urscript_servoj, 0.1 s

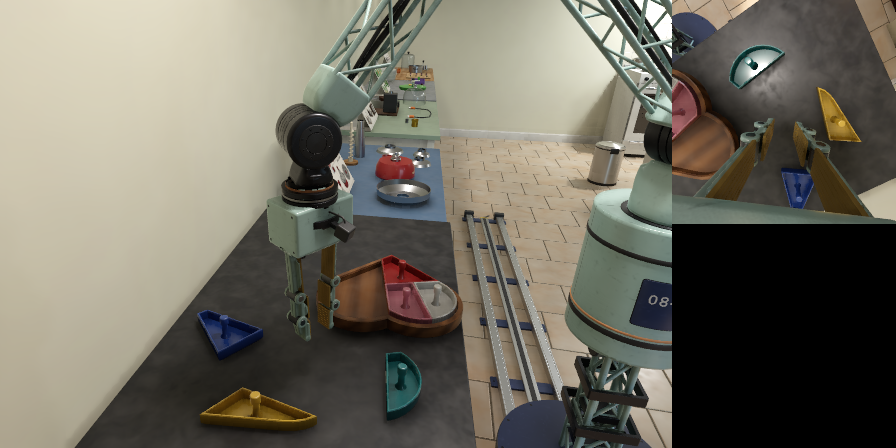R joints 60 48 95 -1 39 -112, 439 -716 133, -2 2 -100, 80 -60 -3, 40. Torso joints 227. Base. Camera 1123 -543 646, -89 -18 -42, -20 98 1
servoj([1.0487, 0.8344, 1.6566, -0.0124, 0.6750, -1.9597])
rq_move(198)
set_torso([0.227])
set_base([0.000, 0.000, 0.0000])

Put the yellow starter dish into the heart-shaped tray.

servoj([1.0258, 0.8779, 1.5540, -0.0018, 0.7134, -1.9456])
set_base([0.000, 0.000, 0.0003])
